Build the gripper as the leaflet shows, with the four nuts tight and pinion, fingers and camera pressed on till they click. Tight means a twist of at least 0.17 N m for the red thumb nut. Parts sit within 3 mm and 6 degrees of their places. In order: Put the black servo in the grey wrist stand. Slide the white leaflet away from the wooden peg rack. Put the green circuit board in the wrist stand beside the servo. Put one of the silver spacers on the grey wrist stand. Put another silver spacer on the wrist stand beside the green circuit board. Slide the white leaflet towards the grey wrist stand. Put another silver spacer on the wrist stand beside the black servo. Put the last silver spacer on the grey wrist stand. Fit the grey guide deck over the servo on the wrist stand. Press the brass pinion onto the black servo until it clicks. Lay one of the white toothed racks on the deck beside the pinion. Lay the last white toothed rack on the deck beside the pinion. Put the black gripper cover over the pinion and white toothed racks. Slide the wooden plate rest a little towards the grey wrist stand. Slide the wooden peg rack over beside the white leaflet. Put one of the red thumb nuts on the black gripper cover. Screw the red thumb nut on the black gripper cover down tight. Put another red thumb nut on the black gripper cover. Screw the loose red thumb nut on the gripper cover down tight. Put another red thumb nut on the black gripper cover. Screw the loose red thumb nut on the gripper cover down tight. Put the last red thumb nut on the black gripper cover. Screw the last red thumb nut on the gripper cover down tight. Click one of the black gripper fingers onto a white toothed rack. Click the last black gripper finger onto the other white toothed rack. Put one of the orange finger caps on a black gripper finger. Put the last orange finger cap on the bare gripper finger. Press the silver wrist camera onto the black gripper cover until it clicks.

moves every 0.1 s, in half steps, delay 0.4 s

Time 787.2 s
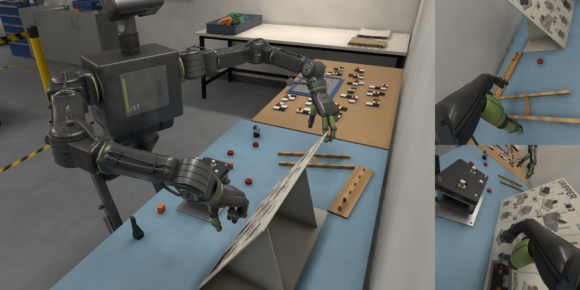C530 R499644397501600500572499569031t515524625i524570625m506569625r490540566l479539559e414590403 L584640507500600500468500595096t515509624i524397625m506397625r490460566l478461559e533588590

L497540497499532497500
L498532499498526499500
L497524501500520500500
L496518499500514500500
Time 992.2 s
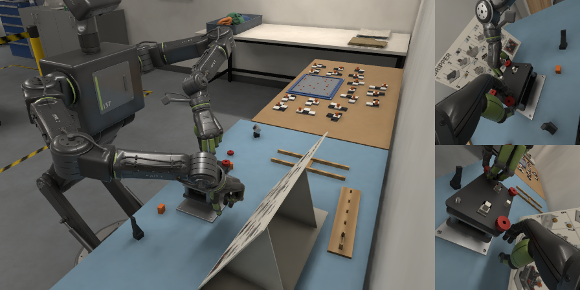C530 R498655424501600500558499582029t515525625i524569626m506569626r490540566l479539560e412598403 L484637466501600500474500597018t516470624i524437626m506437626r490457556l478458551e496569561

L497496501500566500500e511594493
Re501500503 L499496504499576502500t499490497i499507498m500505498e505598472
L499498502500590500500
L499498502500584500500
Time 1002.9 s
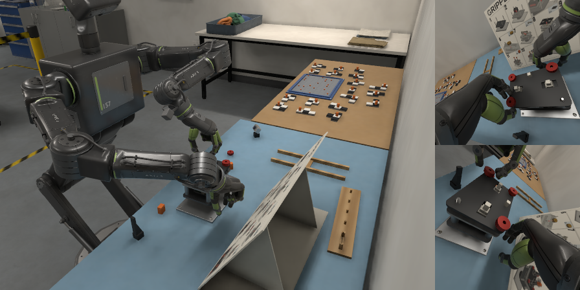C530 R498655424501600500558499582029t515525625i524569626m506569626r490540566l479539560e412598403 L484635466500600499401500487029t515476625i524431626m506431625r490460566l478460559e488572528

Lt500499499i499503499m500502499e502522494
L497500503t500493498i499505498m500504498r500500499l501500499
L497500503499504502500t501488496i499507497m500507497r500500497l501500497
L497500503500520500500t501485496i499508498m499507498e508508509
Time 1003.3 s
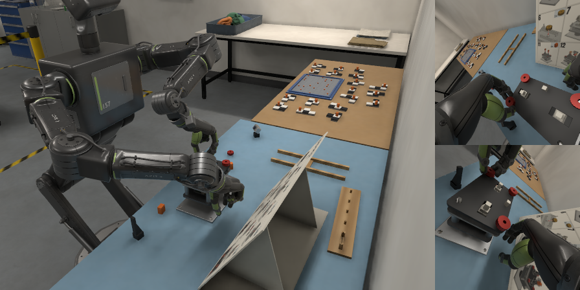C530 R498655424501600500558499582029t515525625i524569626m506569626r490540566l479539560e412598403 L484636466501600500421500438020t515471625i524436626m506435626r490460566l478460559e483569520

L497500503500542500500t501486496i499508498m499507498r500500497
L499498504500568500500r500500497l500500498
L499498504500586500500i498509497l500500498
L499500504500592500500r500500497l500500498e528482563
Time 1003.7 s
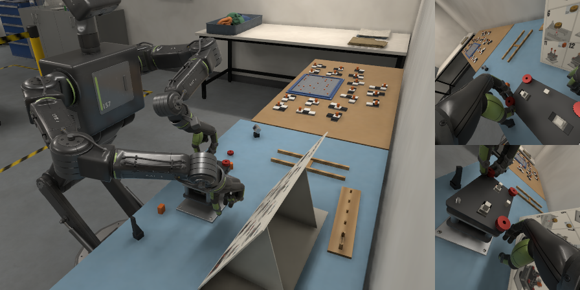C530 R498655424501600500558499582029t515525625i524569626m506569626r490540566l479539560e412598403 L484637466500600500421500439018t515470624i524437625m507436625r490460564l479460558e484572521

L499500504500594500500r500500497l500499498
L499498504500596500500
L499498504500594500500t499487496r500499498l500499498e526500584
L499500504500594500500
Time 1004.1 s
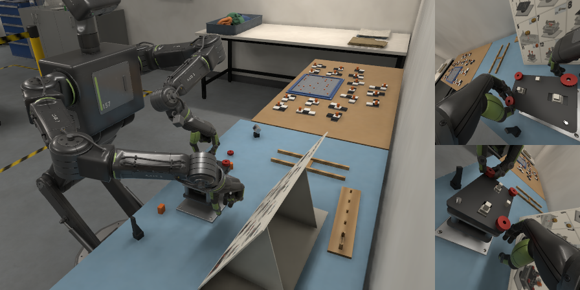C530 R498655424501600500558499582029t515525625i524569626m506569626r490540566l479539560e412598403 L484637466501600500401501488017t516469624i524437626m506437625r490460561l479460555e489569531

L499500504500594500500e518508583
L499498504499590502500i499508498r500499499l500499498
L499498504499586502500
L501500504499578502500e503504539
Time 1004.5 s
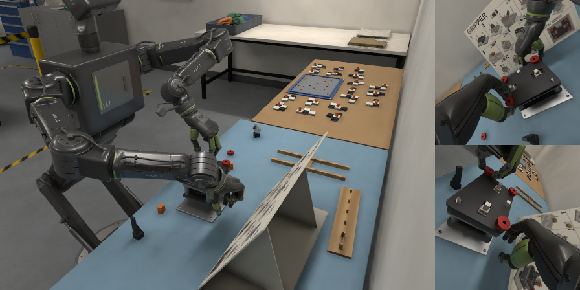C530 R498655424501600500558499582029t515525625i524569626m506569626r490540566l479539560e412598403 L484637466501600500417501556017t516469624i524437625m505437625r490460558l478459553e495568549

L501500503499570502500t499488496r499499499
L499498502500566500500
L499498502500566500500
L500498500499566502500e512578502
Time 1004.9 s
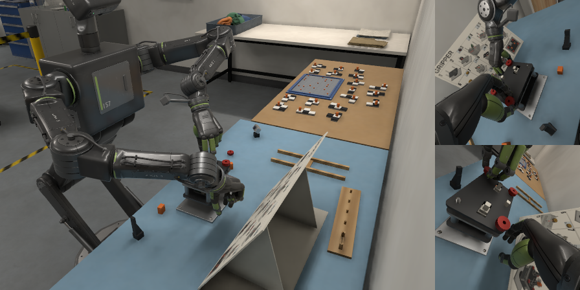C530 R498655424501600500558499582029t515525625i524569626m506569626r490540566l479539560e412598403 L484637466501600500470500595017t515468624i524437626m505436625r490459557l478458551e496569561

L500498500499568502500e510600488
L501498503500578500500e502588467
L499498502501588498500t500488497i499506498m501505498r500499499
L500498500498578499500t500487496i499508497m501506497
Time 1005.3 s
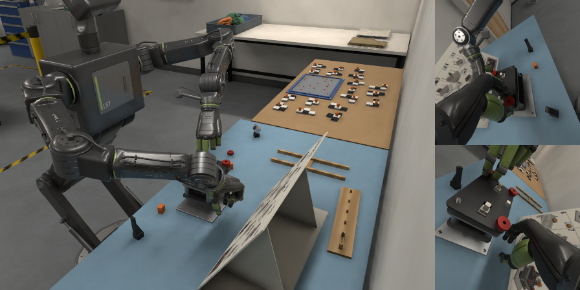C530 R498655424501600500558499582029t515525625i524569626m506569626r490540566l479539560e412598403 L484637466501600500520499598017t515469624i524437626m505437625r490458556l478458551e498578563

L500498500498560499500t500489497i499507498m501506498
L499498502500534500500t500487496
Lt500489497i498506498m500505498
L499498502501502498500t500491498i499505499m500504499
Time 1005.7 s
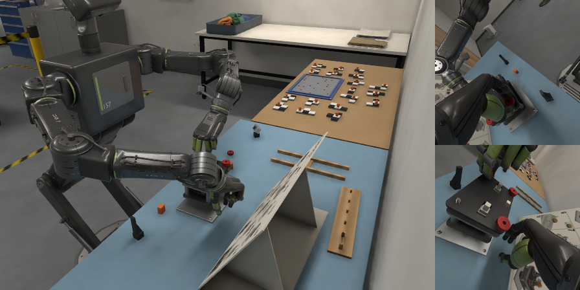C530 R498655424501600500558499582029t515525625i524569626m506569626r490540566l479539560e412598403 L484637466501600500572500570017t515469624i524438625m506437625r490458556l478458551e498592553

hold
Lt500493498i499504499m500503499
Lt500497499i499502499m500501499
Lt500501500i500499500m500499500
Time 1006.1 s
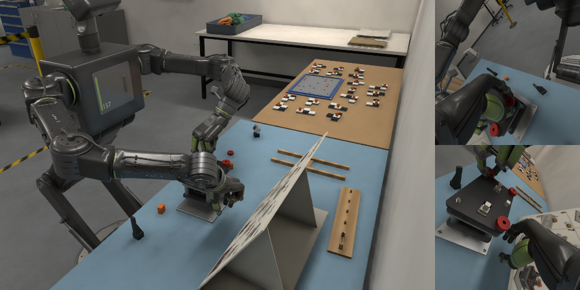C530 R498655424501600500558499582029t515525625i524569626m506569626r490540566l479539560e412598403 L484637466500600500585500553017t515469624i524438625m507437625r490457556l478458550e497592549

Lt500503500i500497500m500497500
Lt500505500i500496500m500496500
Lt500504500
Lt500502500i500497500r500500501
L497496501m500499500r500501502l500501501
